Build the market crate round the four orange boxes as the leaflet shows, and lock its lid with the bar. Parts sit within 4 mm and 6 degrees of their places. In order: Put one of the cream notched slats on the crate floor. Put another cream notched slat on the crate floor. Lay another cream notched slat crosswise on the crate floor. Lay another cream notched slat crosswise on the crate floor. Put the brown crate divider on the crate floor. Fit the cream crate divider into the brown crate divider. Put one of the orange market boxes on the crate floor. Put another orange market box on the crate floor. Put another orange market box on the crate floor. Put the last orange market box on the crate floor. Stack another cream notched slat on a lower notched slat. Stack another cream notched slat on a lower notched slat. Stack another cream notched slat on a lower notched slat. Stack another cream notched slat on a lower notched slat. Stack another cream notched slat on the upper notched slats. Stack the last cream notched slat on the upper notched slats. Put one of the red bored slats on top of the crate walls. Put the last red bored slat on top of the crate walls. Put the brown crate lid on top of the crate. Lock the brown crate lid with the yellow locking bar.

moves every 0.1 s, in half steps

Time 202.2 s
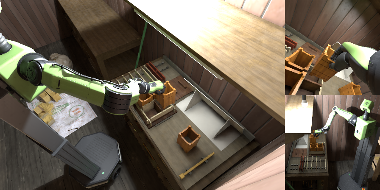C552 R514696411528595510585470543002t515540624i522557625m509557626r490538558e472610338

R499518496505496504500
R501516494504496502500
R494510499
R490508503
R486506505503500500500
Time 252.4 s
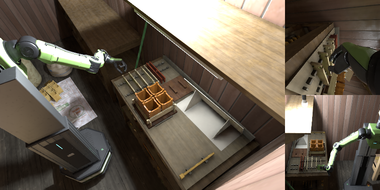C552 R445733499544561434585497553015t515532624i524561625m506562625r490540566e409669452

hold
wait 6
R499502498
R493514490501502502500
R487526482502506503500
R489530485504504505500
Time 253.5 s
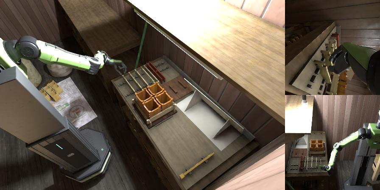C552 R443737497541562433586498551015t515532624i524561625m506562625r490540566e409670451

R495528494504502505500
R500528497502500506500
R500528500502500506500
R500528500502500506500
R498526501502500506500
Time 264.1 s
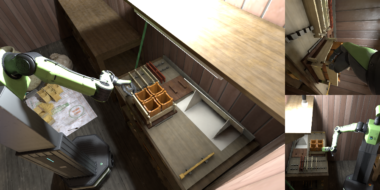C552 R468724430546561435584496555003t515537623i524556625m503555625r490538559e438656386

R507508503497500502500
R503510500497500502500
R500512500498500504500
R500514500
R502514499500500503500
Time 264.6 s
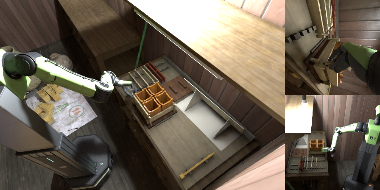C552 R469727431543561434584499554003t515537623i524555625m503555625r490538559e437658386

R502514499498498504500
R500510500
R500506503500500503500
R500506503
R500508500500500503500
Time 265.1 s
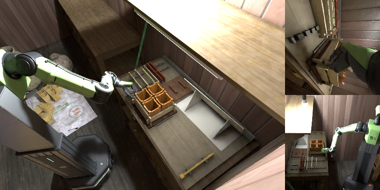C552 R469729431542562434584502555003t515537623i524556625m503555625r490538559e436660386

hold
hold
hold
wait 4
R499500498502500499500
R499500498504500499500
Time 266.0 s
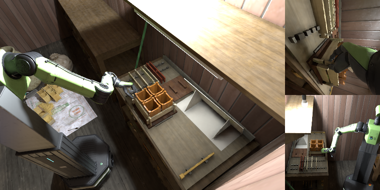C552 R469730431542562434584502555003t515537623i524556625m503555625r490538559e435660386

R500500497504500499500
R500500497504500499500
hold
R498498501
R498498504500502500500
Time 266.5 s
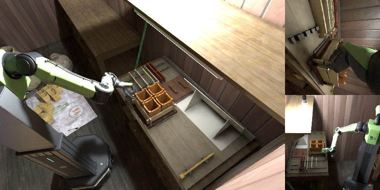C552 R469730430542564436584500555003t515537623i524556625m503555625r490538559e436659385

hold
hold
R500500497
hold
hold
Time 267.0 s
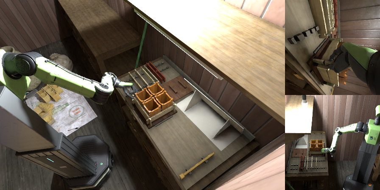C552 R469730430542564436584500554003t515537623i524556625m503555625r490538559e436659385

R500498500
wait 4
R498498501t501514495i498493498m501493497
R498496501t501500500i500499500m500499500
R497496502500498500500t500498500i500501500m500501500
R496494505t500498500i500503500m499503500
R491484514499500498500t499498499
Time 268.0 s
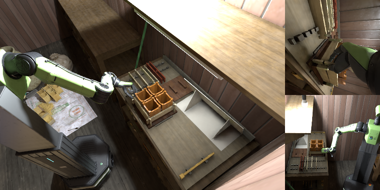C552 R469729431542564436584500555009t515534624i524558625m503558626r490538559e436659385

R489472525
R508474541502508496500t500499500i500501500m501502500r500500501
R531486549505516496500t500499501i500502500m502502500r500501504
R544502540506518498500m503502500
R542512524506514501500r500501504
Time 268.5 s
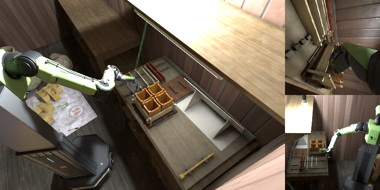C552 R474726441537565433589496546013t515533624i524561625m505561626r490538562e434663393

R527512510m502501500r500502504
hold
hold
hold
B501500501
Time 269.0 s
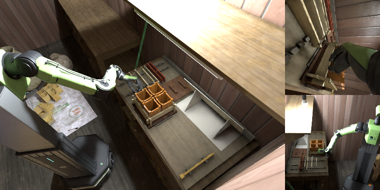C552 R476727442536566434589496544014t515533624i524561625m506561626r490540566e434664395

B508500506
B521500516
B537501527
R497500512 B550502538
B558502544
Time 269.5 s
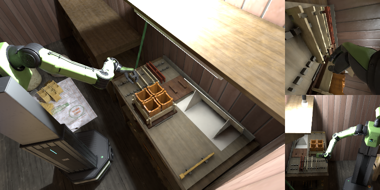C552 R468727470541566437585496552014t515533624i524561625m506561626r490540566e430664416

B561503545
B559503543
B552502537
B541501527
B526501518
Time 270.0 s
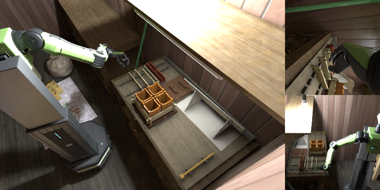C552 R449727515549565442578496562014t515533624i524561625m506561626r490540566e419664457

R504500492 B511500509
R503498490
hold
hold
hold
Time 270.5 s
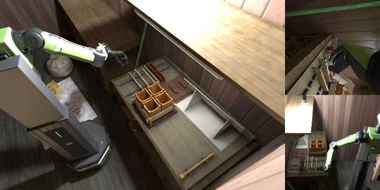C552 R448727516550566443577496563014t515533624i524561625m506561626r490540566e417664462

hold
hold
hold
hold
hold
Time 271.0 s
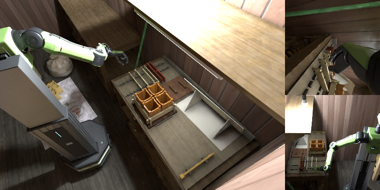C552 R448727516550566443577496563014t515533624i524561625m506561626r490540566e417664462

R500502500
R509510486499506498500
R519520469496512498500
R527528458495514496500
R528530457495514496500
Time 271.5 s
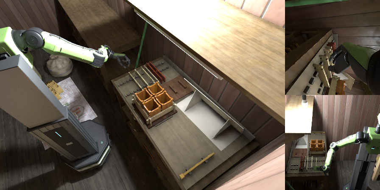C552 R452731510546563438582496557014t515533624i524561625m506561626r490540566e416665461

R525530462496514498500
R519526471497510500500
R509514486
R504506495500502500500
hold
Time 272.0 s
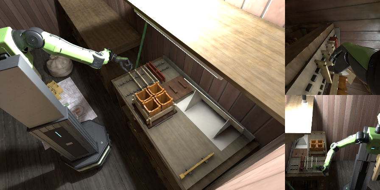C552 R455736505542562434586497552014t515533624i524561625m506561626r490540566e415667460

hold
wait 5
R499502498
R500506497
R500514497500500503500
R500522497501500504500
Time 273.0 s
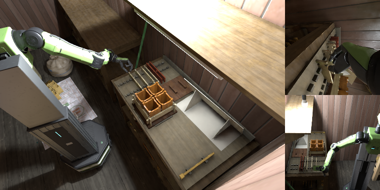C552 R455738504541563434586498552014t515533624i524561625m506561626r490540566e414668460

R499528498502500506500
R500528500502500506500
R500528500502502506500
R500526500502502506500
R500522500502500506500
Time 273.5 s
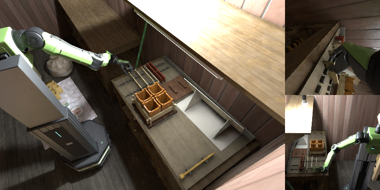C552 R455745504537566434586502551014t515533624i524561625m506561626r490540566e411671461

R500518500
R500510500
hold
hold
hold
R500500500500500500500
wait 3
Rt500505500i500495500m500494500
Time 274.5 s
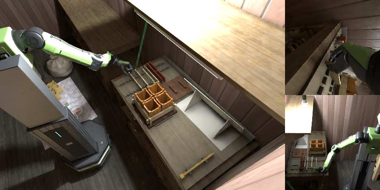C552 R456747504536567435586503551013t515533624i524561625m506561626r490540566e410672461

hold
Ri499495500m500494499
Rt500501500i499499500m500499499
Rt501512496i498494498m500494497r500500499
Rt503523490i498489495m499489494r500500497
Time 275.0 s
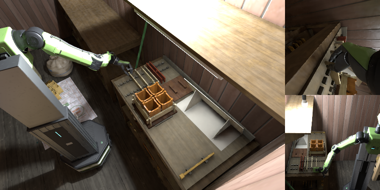C552 R456747504536567435586503551005t515536624i523557626m507556625r490540565e410672461

Rt504530485i497485493m499485492
Rt504529486r500500497
Rr500500497
hold
Ri498486494r500500497
hold
Rm496485492r500501497
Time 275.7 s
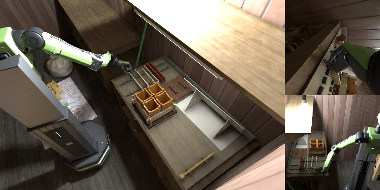C552 R456747504536567435586503551003t515538624i524556625m509556625r490540559e411672461

Rr500497499
hold
hold
hold
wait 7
R498482501499500496500
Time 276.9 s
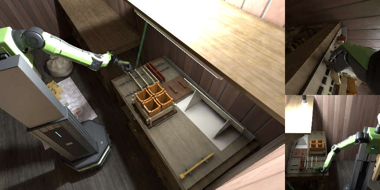C552 R456747504536566435586503551003t515538624i524556625m508556625r490537558e410672461

R497462500499500491500
R497446500496500488500
R498438501495498486500
R500432507495494486500
R503430515493486487500
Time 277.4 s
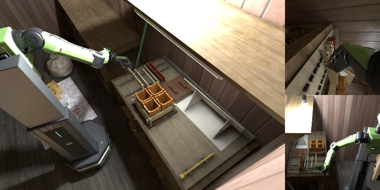C552 R456732505545560434584495554003t515538624i525555625m508556625r490537558e416666459

R508446524494476492500
R511464532496468498500
R513480535497462502500
R514488539496462505500
R514492539496462505500
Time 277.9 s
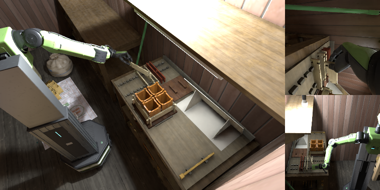C552 R459725515563558449564497577003t515538624i525555625m508556625r490537558e423656459

R514494539496462505500
R513498538495462506500
R513500538495462506500
R514500537495462506500
R513500535492462506500
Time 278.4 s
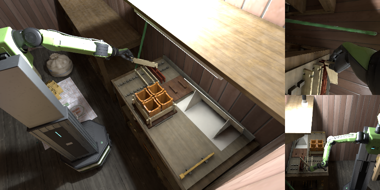C552 R463724525574560470535504594003t515538624i525555625m508556625r490537558e427647460

R515500534492462506500
R514502532493462507500
R514502532491462509500
R512502531491464509500
R514502529490464510500
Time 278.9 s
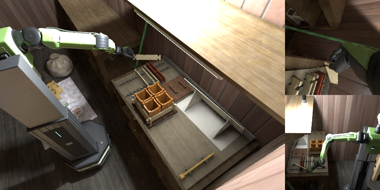C552 R467725534576564490502513599003t515538624i525555625m508556625r490537558e430638463

R514502527490464510500
R514502522489464513500
R514502519491464514500
R513500515492464513500
R514498509492466513500
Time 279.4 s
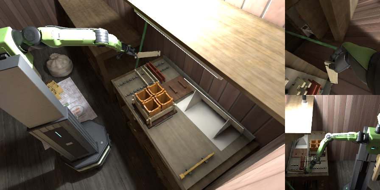C552 R471726540569572508468520593003t515538624i525555625m508556625r490537558e431632467

R514494505495466514500
R513490501495466514500
R512488496497464512500
R511486492500464510500
R512482486503464510500
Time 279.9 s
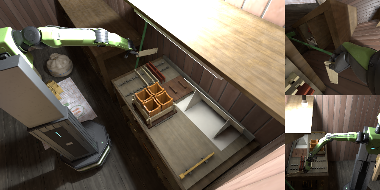C552 R473724540555579526439517577003t515538624i525555625m508556625r490537558e431632467

R510478480504464509500
R508474477507464510500
R506472474509464509500
R505468469512466506500
R503466466515466507500
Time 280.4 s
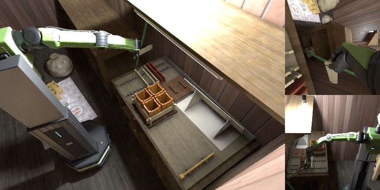C552 R475717534538580547417507555003t515538624i525555625m508556625r490537558e430635465

R500462463518466504500
R498460460520466503500
R495456456522468504500
R491456454524470502500
R490458455524474502500
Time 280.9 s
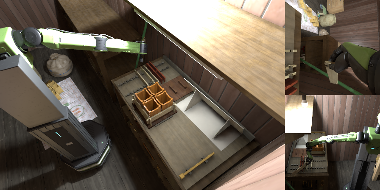C552 R474706524519570569404497529003t515538624i525555625m508556625r490537558e429641464

R491460460523478501500
R490468465520482500500
R491476474516486501500
R493486487
R496494495503498500500
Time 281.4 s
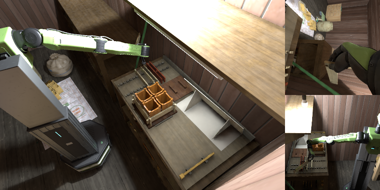C552 R472699518509560579402493517003t515538624i525555625m508556625r490537558e428644464

hold
R500500500502500499500
hold
hold
hold
hold
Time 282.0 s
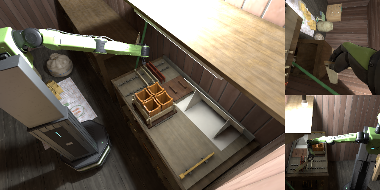C552 R472699518509560580402493517003t515538624i525555625m508556625r490537558e428644464

hold
R497498500
hold
hold
hold
B500500497
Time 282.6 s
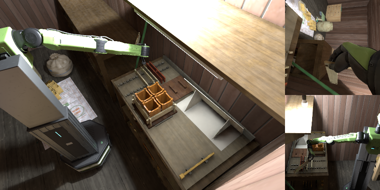C552 R472699518509560580402493517003t515538624i525555625m508556625r490537558e428644464

B499500489
B499500476
R500500497 B498500463
R501500494 B497500452
B496500442
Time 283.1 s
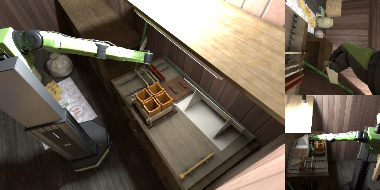C552 R482699498518560578404493528003t515538624i525555625m508556625r490537558e432644453

R501498494 B496500433
B496500426
B495500421
B495500419
B495500418
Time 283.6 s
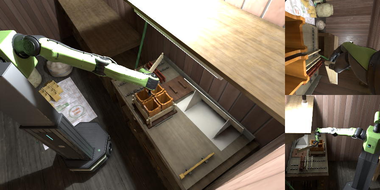C552 R498699448539560570415493553003t515538624i525555625m508556625r490537558e437644419

B495500419
B495500423
B495500428
B496500436
B496500445
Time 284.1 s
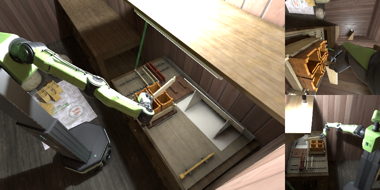C552 R500699398555560558432493573003t515538624i525555625m508556625r490537558e433644384

B497500456
B498500468
R501500504 B499500481
hold
R500500507
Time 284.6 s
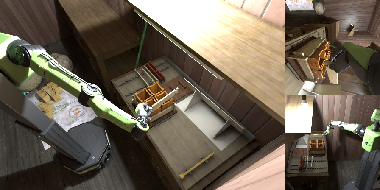C552 R498699382560560553438493578003t515538624i525555625m508556625r490537558e430644371

hold
R498498501
hold
hold
hold
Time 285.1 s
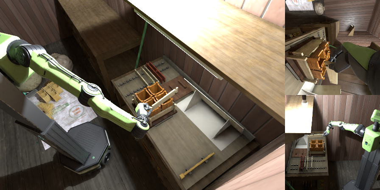C552 R498699383560560553438493578003t515538624i525555625m508556625r490537558e430644372

R495520494502508499500
R492542486504516499500
R487560485504518499500
R484564492503516500500
R484558502500510503500
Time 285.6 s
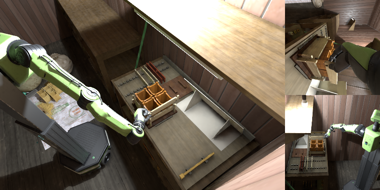C552 R496711380566559547447491585003t515538623i525555625m508556625r490537558e426650371

R489546508498506504500
R495526506
R498510504500502500500
hold
hold
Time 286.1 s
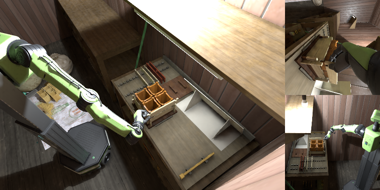C552 R495716381566560545449491586003t515538623i525555625m508556625r490537558e424653370

hold
hold
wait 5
R499502498
R499508498e500508500
R500512500e500514500
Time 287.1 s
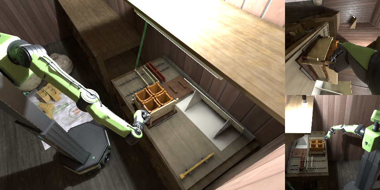C552 R495717381566560545449491586003t515538623i525555625m508556625r490537558e424653370

R500508500
hold
hold
hold
R498500501
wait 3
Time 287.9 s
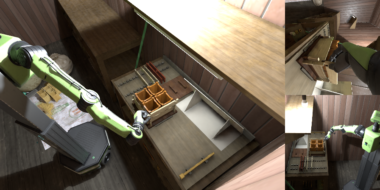C552 R495718381566560545449491586003t515538623i525555625m508556625r490537558e424655370

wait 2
R498494501503500500500
R498490501
R500492503503500500500
R500494503
R496498505503500500500
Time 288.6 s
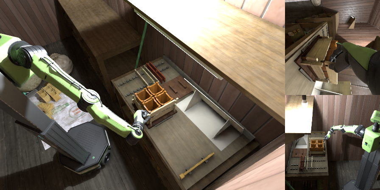C552 R495717382565560547449489585003t515538623i525555625m508556625r490537558e425655371

R495502506504500502500
R494506509504500502500
R494506509504500502500
R495508506500500500500
R495512504
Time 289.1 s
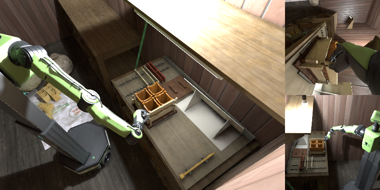C552 R494718383564560548449486585003t515538623i525555625m508556625r490537558e424656371

R497514502496500498500
R500514503495500496500
R500514503495500496500
R498514501495500496500
R497510500
